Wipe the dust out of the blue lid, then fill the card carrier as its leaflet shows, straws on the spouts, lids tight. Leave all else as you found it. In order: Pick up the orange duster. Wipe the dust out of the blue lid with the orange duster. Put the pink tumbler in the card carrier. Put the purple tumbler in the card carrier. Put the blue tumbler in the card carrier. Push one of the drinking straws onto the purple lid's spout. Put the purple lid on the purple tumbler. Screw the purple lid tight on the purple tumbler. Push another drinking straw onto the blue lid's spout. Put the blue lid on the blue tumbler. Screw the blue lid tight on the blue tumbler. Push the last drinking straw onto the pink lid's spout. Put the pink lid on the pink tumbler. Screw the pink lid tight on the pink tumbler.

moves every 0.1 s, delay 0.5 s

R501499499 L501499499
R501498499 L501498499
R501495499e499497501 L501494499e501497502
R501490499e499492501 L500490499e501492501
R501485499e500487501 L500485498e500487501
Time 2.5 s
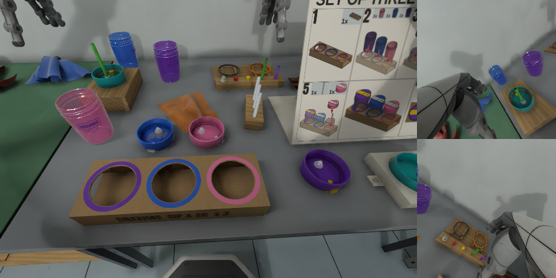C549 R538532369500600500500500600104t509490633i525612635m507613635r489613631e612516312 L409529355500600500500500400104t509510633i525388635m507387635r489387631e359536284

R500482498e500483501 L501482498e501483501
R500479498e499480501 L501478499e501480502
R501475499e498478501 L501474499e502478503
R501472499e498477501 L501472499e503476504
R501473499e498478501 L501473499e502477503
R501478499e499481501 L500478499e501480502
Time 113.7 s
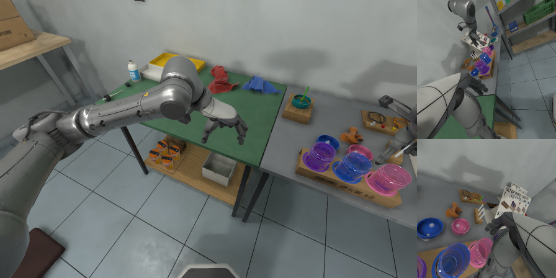C549 R633600324500600500594500534096t509495634i526607636m507607635r489543571e650514243 L511600337500600500400500491096t509505634i526393635m507393636r489457571e407576322

B519493418
B519492417
B520492416
B520492416
B520493418
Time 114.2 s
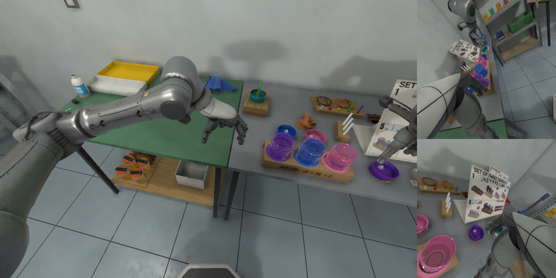C549 R633600324500600500594500534096t509495634i526607636m507607635r489543571e650514242 L511600337500600500400500491096t509505634i526393635m507393636r489457571e408576323

B519493421
B518493425
B516493429
B515494435
B514495442
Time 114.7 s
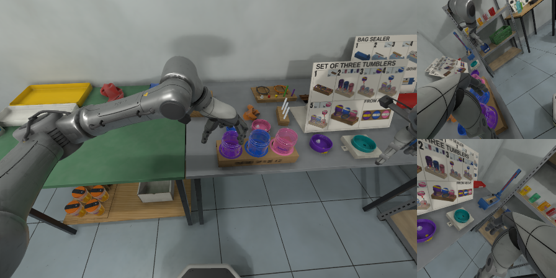C549 R633600324500600500594500534096t509495634i526607636m507607635r489543571e650514242 L511600337500600500400500491096t509505634i526393635m507393636r489457571e408576323

B512496450
B510497459
B508498468
B506498476
B503499486
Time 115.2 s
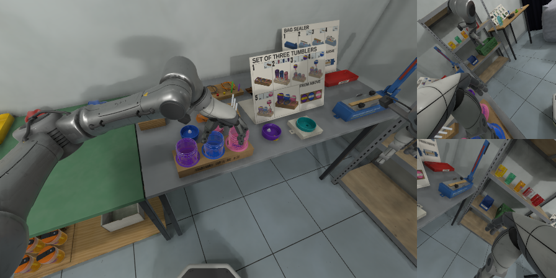C549 R633600323500600500594500534096t509495634i526607636m507607635r489543571e649514243 L511600337500600500400500491096t509505634i526393635m507393636r489457571e406576321

hold
hold
hold
hold
hold
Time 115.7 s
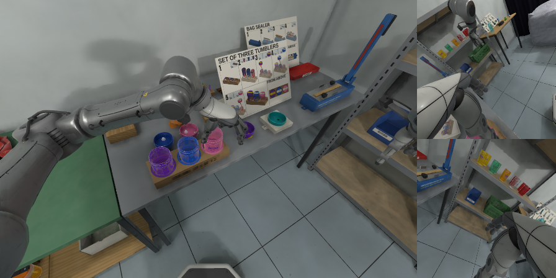C549 R633600323500600500594500534096t509495634i526607636m507607635r489543571e649514245 L511600337500600500400500491096t509505634i526393635m507393636r489457571e404576319

hold
hold
hold
R497498500500499500500 L496500504499498498500t500499500i500503500m500502500
R495498501500497500500 L493501511497495496500t501495500i500507500m500505500
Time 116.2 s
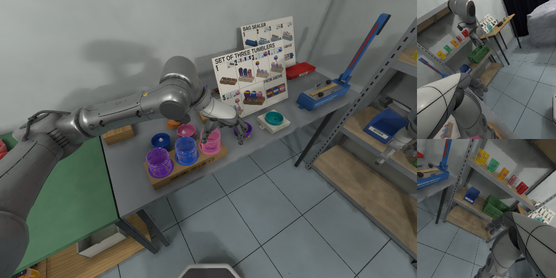C549 R633600324500600500594500534096t509495634i526607636m507607635r489543571e649514245 L511600337500600500400500491096t509505634i526393635m507393636r489457571e404576319

R491497503500494500500 L488502519494492493500t501492500i500509500m500509500
R489496505500493500500 L485502526492490490500t502491500i500510500m500510500
R487496506500492500500 L482503530491489489500t502491500i500510500m500511500
R487496506500492500500 L482503530491488489500t502491500i500511500m500511500
R488496505501491500500 L482503530491487489500t502491500i500511500m500511500
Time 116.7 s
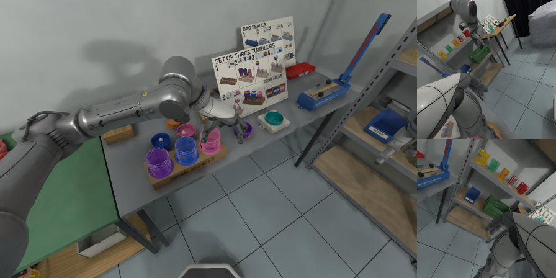C549 R632600324500600500594500535096t509495634i526607636m507607635r489543571e649514245 L510600338501600499401501489094t510504634i526395635m507394636r489457571e404577319

R489496505501491500500 L483503529491488489500t502491500i500511500m500511500
R488497505500492500500 L483504529491488489500t502491500i500511500m500511500
R488497506500492500500 L483504529491488489500t502490500i500511500m500511500
R487496506500492500500 L483504530491488489500t502490500i500505500m500506500
R488496505500492500500 L483504529491488489500t502490500i500505500m500506500
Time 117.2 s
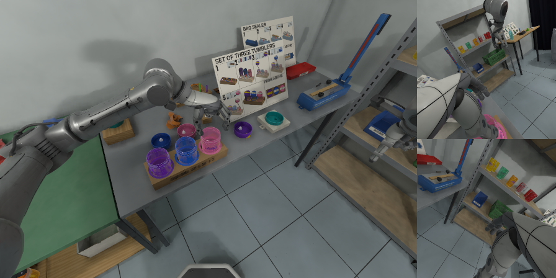C549 R627598327500600500587500549096t509495634i526607636m507607635r489543571e649514247 L503602354523596484407516466060t512489634i526413635m507412636r489457571e396584311

R488496505500492500500 L483504529491487489500t500499499m500503499
R488496505501491500500 L483505528491487489500t500495498i499507499m500506498r500500498
R488496506501491500500 L482504528491488489500t500499500i500502500m500502500r501500500
R488496506500492500500 L482504528492488489500t500498501r500500501
R487497505500492500500 L483504529491487489500t500499501r500500501
